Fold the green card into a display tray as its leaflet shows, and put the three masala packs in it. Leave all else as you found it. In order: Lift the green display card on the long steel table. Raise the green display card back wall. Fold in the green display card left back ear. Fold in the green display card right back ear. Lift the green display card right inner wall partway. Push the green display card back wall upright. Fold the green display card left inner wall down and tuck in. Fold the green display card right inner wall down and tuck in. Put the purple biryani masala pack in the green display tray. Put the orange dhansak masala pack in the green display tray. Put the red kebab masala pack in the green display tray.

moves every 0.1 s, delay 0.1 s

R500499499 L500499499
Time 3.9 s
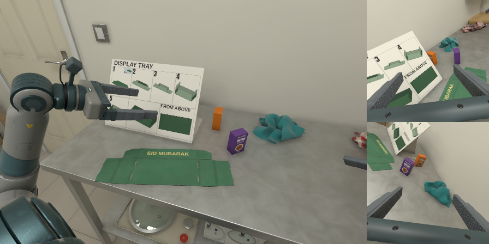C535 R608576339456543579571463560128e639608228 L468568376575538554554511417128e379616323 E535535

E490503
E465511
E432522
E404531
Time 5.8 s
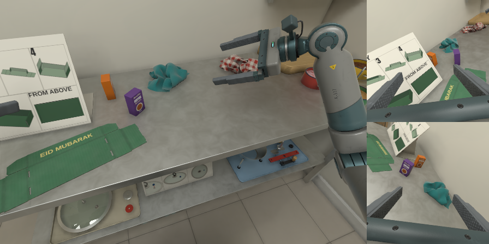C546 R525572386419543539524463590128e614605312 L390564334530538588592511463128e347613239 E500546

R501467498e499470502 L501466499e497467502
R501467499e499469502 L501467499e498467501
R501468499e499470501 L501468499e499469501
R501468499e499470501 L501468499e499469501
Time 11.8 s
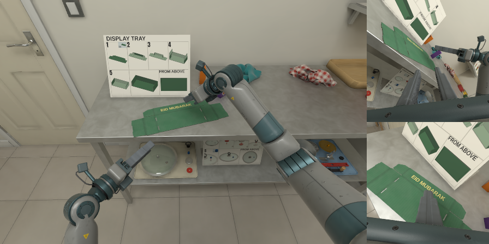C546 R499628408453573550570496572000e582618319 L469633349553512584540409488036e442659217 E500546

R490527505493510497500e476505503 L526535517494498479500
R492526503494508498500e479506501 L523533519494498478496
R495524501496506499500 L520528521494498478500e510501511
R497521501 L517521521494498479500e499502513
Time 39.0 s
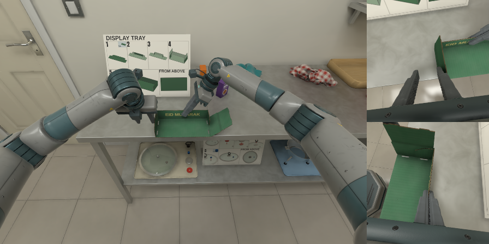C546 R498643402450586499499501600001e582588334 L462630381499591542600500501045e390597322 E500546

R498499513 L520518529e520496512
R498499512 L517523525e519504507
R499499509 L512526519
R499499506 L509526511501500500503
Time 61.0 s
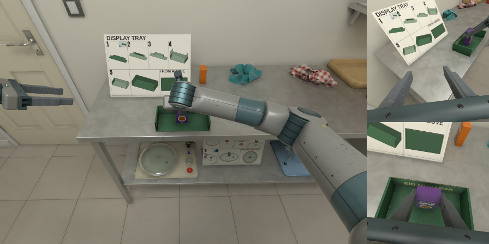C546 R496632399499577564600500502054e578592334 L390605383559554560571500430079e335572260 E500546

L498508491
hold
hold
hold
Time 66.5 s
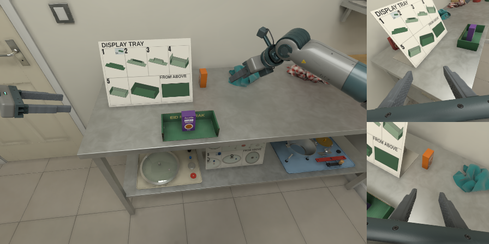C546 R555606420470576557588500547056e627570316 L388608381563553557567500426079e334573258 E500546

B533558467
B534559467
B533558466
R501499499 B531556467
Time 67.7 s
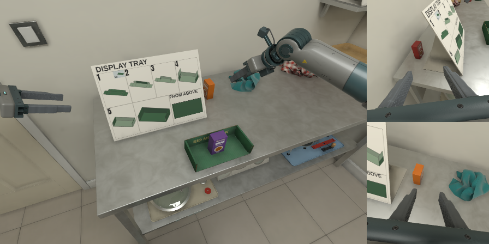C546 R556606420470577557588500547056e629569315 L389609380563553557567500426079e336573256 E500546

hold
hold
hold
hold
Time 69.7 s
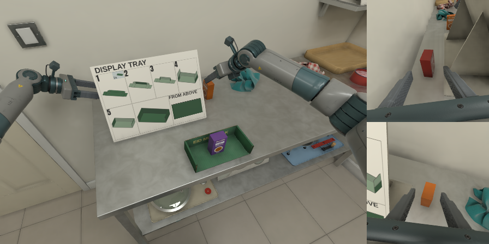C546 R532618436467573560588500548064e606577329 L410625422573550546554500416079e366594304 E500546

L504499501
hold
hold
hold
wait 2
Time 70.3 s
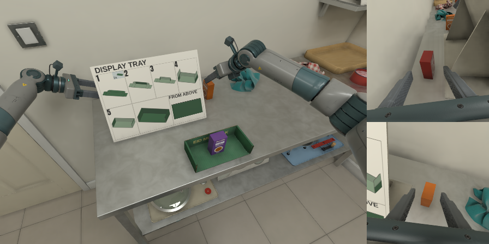C546 R532618436467573560588500548064e606577329 L411626422574550545553500415079e367594306 E500546

R501499499
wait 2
R499507502500501500500 L510505505500500500496
R497516505500502500500 L520511511500501500492
R496525508500503500500 L530516516500502500500
R495529510 L535517519
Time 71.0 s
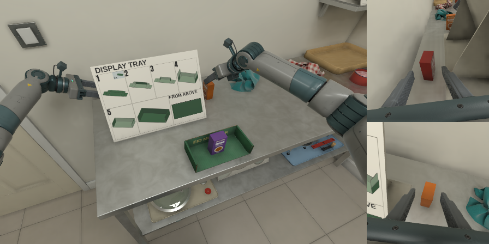C546 R531621437468573560588500547064e605578329 L415628425574550545552500415071e369594308 E500546

R495528510 L535515518
R496524509501501500500 L533511517
R496519506 L526508513
R498514504 L519505510
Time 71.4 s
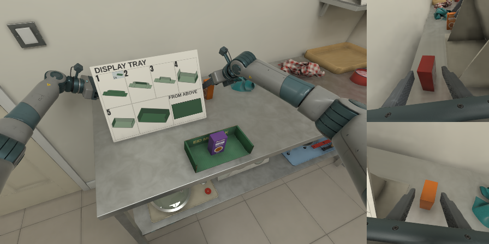C546 R529630441469573560589500546064e600582330 L425633431575550544551499414071e378596314 E500546

R499508502 L512502505
hold
hold
hold
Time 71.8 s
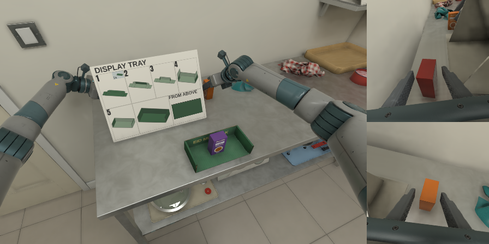C546 R529633442469573561589500546064e598584330 L429634433574550544551500414071e382596317 E500546

hold
R500499499500500500462 L501499499500500500460
L501499499500501500460
L501498498500501500460
L501498498
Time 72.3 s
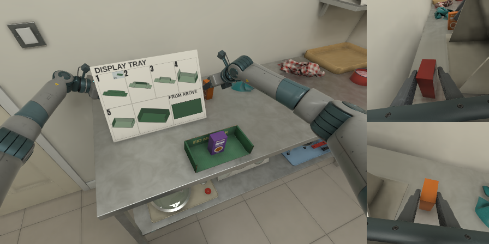C546 R529633442469573561589500546033e598584330 L429634433575550544551500414033e383596318 E500546

hold
hold
R501491498 L496494496
R501477498 L488486492501499500504
R501463499 L480481486
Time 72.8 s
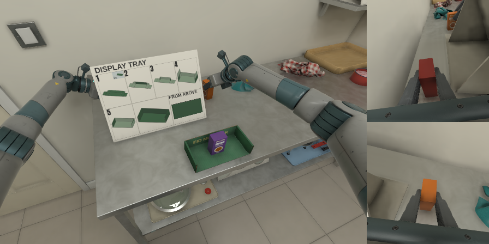C546 R529633442469573561589500546032e599583330 L429634432575550543551500414033e381596317 E500546

R500454498 L474480482
R500460498 L470482480
R500474499 L469486479
L468489479
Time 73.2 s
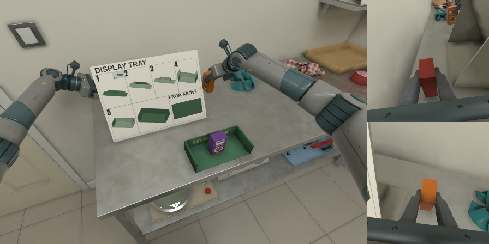C546 R529621442469573561589500545032e600578331 L421629428574550545551500414033e375595312 E500546

R501496499 L468490479
L467490479
R501498498 L467491478
L473493481
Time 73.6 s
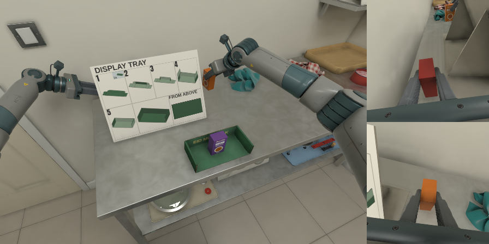C546 R529618442469573561589500546032e600577332 L411626422574550545551500414033e367594306 E500546

hold
L493497494
hold
hold
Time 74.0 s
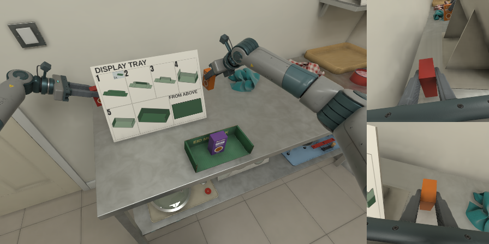C546 R529618442469573561589500546032e600577332 L404624418574550544551500414033e363593302 E500546

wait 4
L502498499
hold
hold
hold
R505493482500490500500 L481494481500501500500
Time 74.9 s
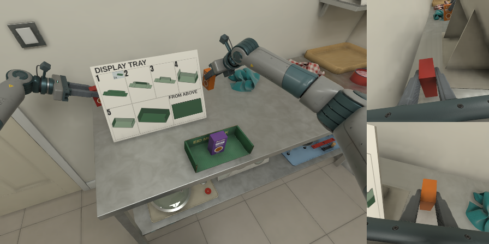C546 R529618442469573561589500546032e600577332 L403624418574550544551500414033e363593302 E500546

R509488466500480500500 L462490462500502500500
R513485452500472500500 L454486439500503500500
R513486445500469501500 L464484425
R513489443500468501500 L484485417500504500500
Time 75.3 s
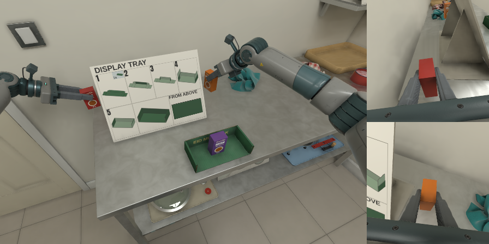C546 R531616432458573553578499563032e611576326 L393622405575550543550500413033e352591288 E500546

R513493443500467501500 L505485414
R514494444500467501500 L528486416500504499500
R514495444500467501500 L546487421499504499500
R514496443500467501500 L561488428499505499500
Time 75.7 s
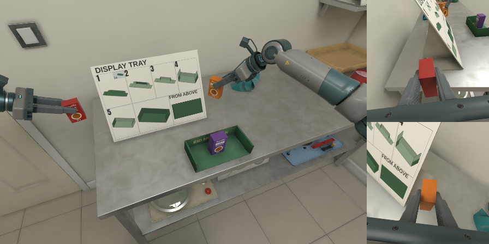C546 R535613414442573535551499586032e622577319 L394618379576550542548501412033e338584263 E500546

R513498443499467500500 L571488437
R513498443499467500500e511499491 L579489446500504499500
R514499443499467500500 L584490453500504499500
R514500443500467501500 L587491461500504499500
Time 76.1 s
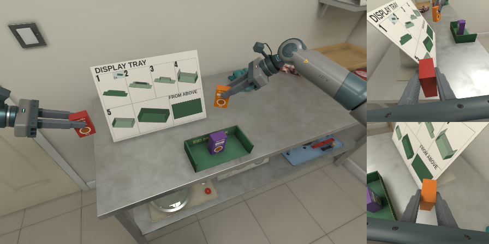C546 R539613399434573515522499598032e625578316 L413615362577551539545500411033e334576254 E500546

R514501443500467501500 L589490468500504499500
R513503443499467500500 L590491475500504499500
R513505443499469500500 L590492480
R513510445499476500500 L589493486500503499500
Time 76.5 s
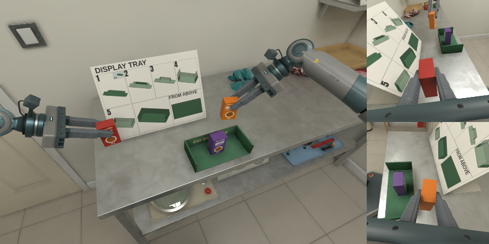C546 R543614381432573491486499599032e628578313 L441612351579551535541500409033e336580259 E500546

R512516450500485500500 L588493490501503499500e539545561
R509524464 L586494494
R505530480 L584496497501503500500
R502534491 L581498501
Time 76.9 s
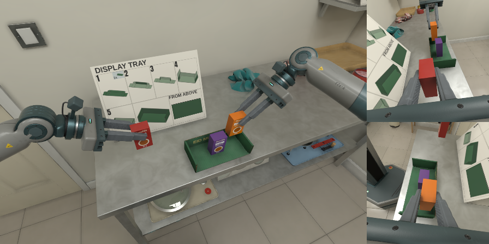C546 R547620365436573477466499594032e633582307 L472611347580550533538500407033e351599282 E500546

R500535497499499500500 L578501504500503500500
R500530499 L575504507
R500522498 L571507508e566530545
R500512498 L564515508e560528533
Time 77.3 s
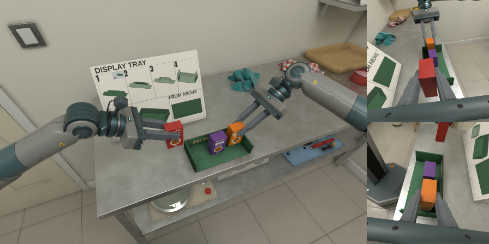C546 R547630363436573476465500594032e632586306 L495612348581550530535500406033e367608296 E500546

R500505498 L554523507
L535531505
L518536502
L505537500
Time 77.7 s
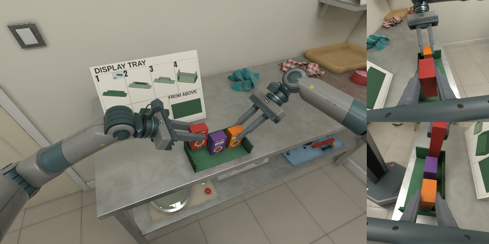C546 R547633363436573476465500594032e631587305 L513618351581550530535500406033e384617305 E500546

L500537499
L499531499
L499524499
L499513499
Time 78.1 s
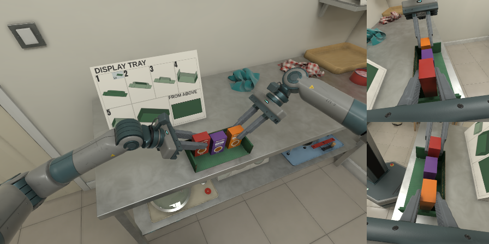C546 R547633363436573476465500594032e632587305 L515631351581550530535500406033e386624299 E500546

L499506499
hold
hold
L499499499
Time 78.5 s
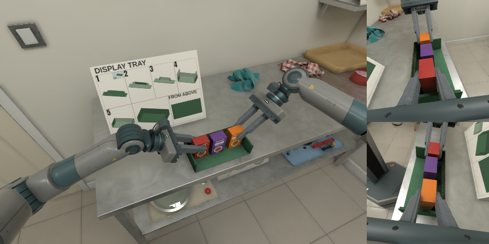C546 R547633363436573476465500594032e632587305 L515634351581550530535500406033e386625298 E500546

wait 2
R499499499
R498499499 L498499499
L497499499
R498499499
hold
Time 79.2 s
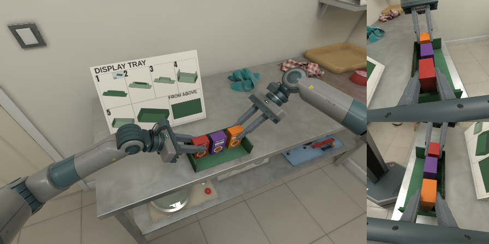C546 R546633363436573476465500594032e631587306 L515634352581550530535500406033e385625298 E500546

hold
hold
R499499499500500500519 L500499499500500500519
hold
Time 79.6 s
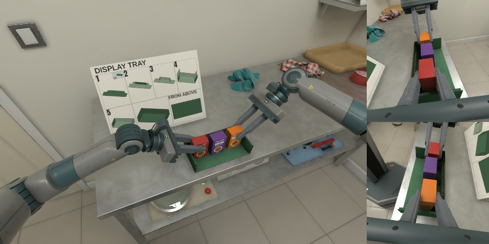C546 R546633363436573476465500594037e631587306 L514634352581550530535500406034e385625298 E500546

hold
hold
R505486501 L492489496
R515465505 L479471492e480482503
R528449509501503500505 L464459488500499500504e467472500
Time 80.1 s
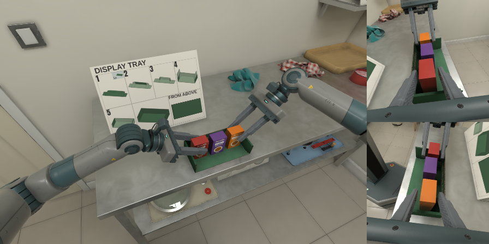C546 R546633363436573475465501594051e631587306 L514633351581550530535500406052e385624298 E500546

R539446510501508500500 L453458487500498501500e457465496
R549451510500513499504 L445463488499498502503e452462489
R557456510500516499500 L439467492499497503500
R561462509500517499505 L436471495498497503504
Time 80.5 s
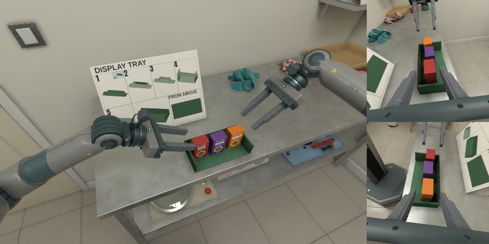C546 R558617367435573481471500596060e637579303 L501621348580551532537500407060e373614297 E500546

R561466508500517500500e525476473 L434473498498497504500
R557471506500517500504e523479472 L436475500498497504503
R550476504500517499500 L439478502499497503500
R537483502500514499500 L446482503499497503504
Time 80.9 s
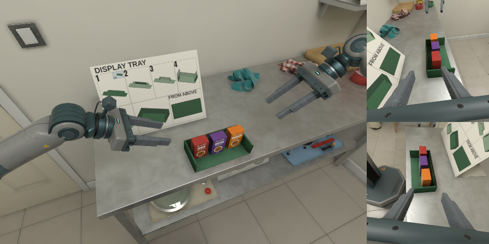C546 R577605370433574493490500600069e646571294 L480612348577555534540500408067e356600289 E500546

R521490501500509499500 L453485504499497503500
R509495500 L465489504499497503500
L479494503
hold
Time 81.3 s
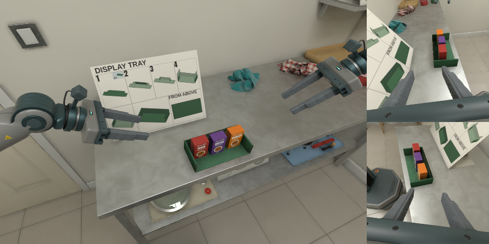C546 R587601371433574502503500600069e650568288 L464607349573558536543500410071e346590280 E500546

hold
R500499499
hold
hold
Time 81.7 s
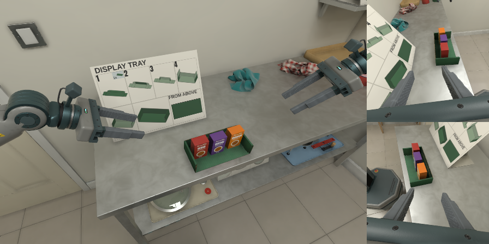C546 R587601371433574502503500600069e650568288 L462606349573559536544500410071e345588279 E500546

hold
hold
hold
hold
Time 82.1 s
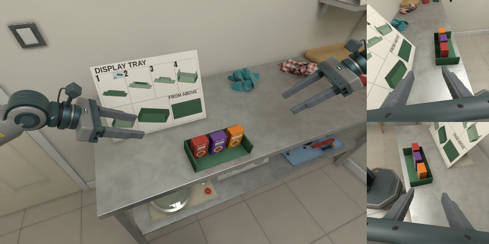C546 R587601371433574502503500600069e650568288 L462606349573559536544500410071e345588279 E500546

hold
hold
hold
hold
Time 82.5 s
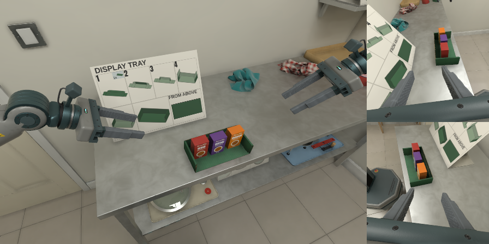C546 R587601371433574502503500600069e650568288 L462606349573559536544500410071e345588279 E500546

done
